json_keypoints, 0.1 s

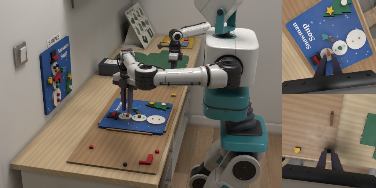R 315 -444 849, 0 0 -100, -4 -100 0, 17. L 486 26 870, 0 -1 -100, -92 38 -1, 19. Base. Camera 132 1714 1701, 15 -90 -40, -98 -17 1
{"right": {"points": [315.0, -444.1, 969.2, 316.2, -426.2, 849.1, 314.6, -462.7, 849.2]}, "left": {"points": [485.6, 27.4, 990.1, 468.1, 33.9, 870.0, 504.1, 19.1, 870.3]}, "base": [0.0, 0.0, 0.000]}

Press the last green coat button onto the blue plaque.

{"right": {"points": [322.9, -410.8, 992.8, 323.8, -393.9, 872.7, 322.3, -428.5, 872.8]}, "left": {"points": [499.0, 60.8, 995.7, 474.9, 70.0, 875.7, 522.3, 51.3, 875.6]}, "base": [0.1, 0.0, 0.000]}
